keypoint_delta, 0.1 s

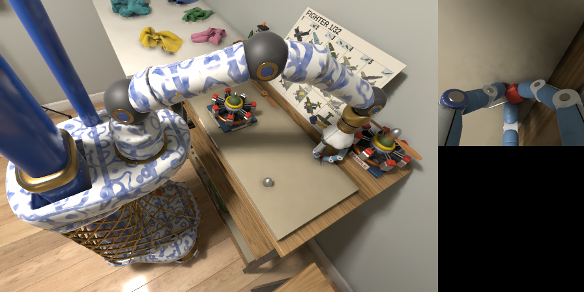R 426 574 420, 0 100 0, 94 0 35, 18, tips 0 -16 146, 15 9 146, -15 8 146. Base. Camera 1451, 8 80 60, 99 -10 0

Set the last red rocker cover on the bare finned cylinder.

R490480510513499505486499494t500506497i491495496m509495496 B500500500
